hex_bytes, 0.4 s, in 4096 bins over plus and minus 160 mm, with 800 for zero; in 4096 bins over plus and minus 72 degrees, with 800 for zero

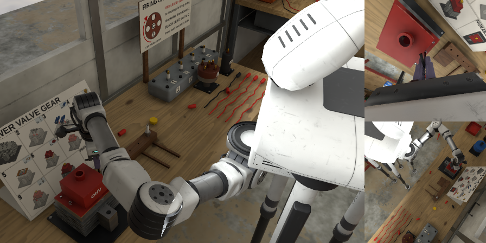R -220 769 697, 1 100 0, -32 0 95, 4. Base. Camera 957, 3 64 76, 100 -5 0

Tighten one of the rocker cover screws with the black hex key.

800800800804803B26FFF800800800
